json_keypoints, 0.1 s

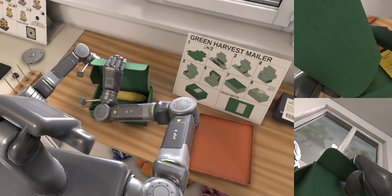R 555 55 1003, 97 0 -23, 23 0 97, 16, tips 14 30 124, 21 60 125, 4 61 125, -12 60 121, -28 69 109. L 597 84 814, 2 -26 -97, -10 96 -26, 30, tips 15 -24 124, 21 -69 126, 4 -70 126, -12 -69 122, -27 -72 109. Base. Camera -73 -234 1728, 55 14 -83, 21 -98 -3
{"right": {"points": [437.9, 54.9, 1030.9, 550.5, 54.7, 985.8, 558.8, 54.9, 1020.3], "thumb": [13.8, 29.7, 123.9], "index": [20.9, 59.8, 124.9], "middle": [4.2, 60.7, 124.8], "ring": [-12.4, 60.2, 121.1], "little": [-27.6, 68.8, 109.4]}, "left": {"points": [595.3, 115.5, 930.4, 594.9, 108.7, 808.0, 600.0, 60.3, 821.0], "thumb": [14.6, -24.1, 124.4], "index": [21.2, -69.5, 125.6], "middle": [4.1, -69.5, 125.6], "ring": [-12.2, -69.5, 121.7], "little": [-27.4, -72.1, 109.1]}, "base": [0.0, 0.0, 0.000]}

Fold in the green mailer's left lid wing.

{"right": {"points": [433.8, 54.2, 1008.1, 553.2, 54.2, 991.5, 554.2, 54.2, 1012.7], "thumb": [14.9, 34.1, 123.9], "index": [20.9, 59.9, 124.9], "ring": [-12.4, 62.7, 121.1], "little": [-27.5, 68.2, 109.0]}, "left": {"points": [594.3, 115.5, 929.6, 594.7, 108.5, 807.2, 600.0, 60.3, 820.3], "thumb": [15.6, -24.4, 124.6], "index": [21.4, -68.7, 125.8], "ring": [-12.2, -69.4, 121.8], "little": [-27.3, -71.9, 109.0]}}
